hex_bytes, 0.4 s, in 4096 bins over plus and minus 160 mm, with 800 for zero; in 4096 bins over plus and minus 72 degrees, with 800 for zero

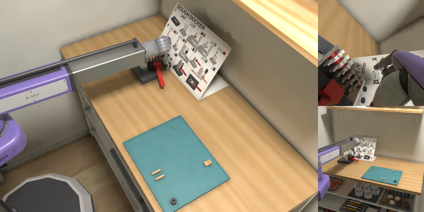R 23 1065 1202, 22 95 21, -20 -16 97, 65, tips 15 -10 122, 15 104 118, 6 36 87, -9 32 78, -18 32 70. Base. Camera 1172, 0 78 63, 100 0 0

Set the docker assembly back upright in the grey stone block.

7FC8098F48008008004E1800800800800800800800800800800800800800800800800800800
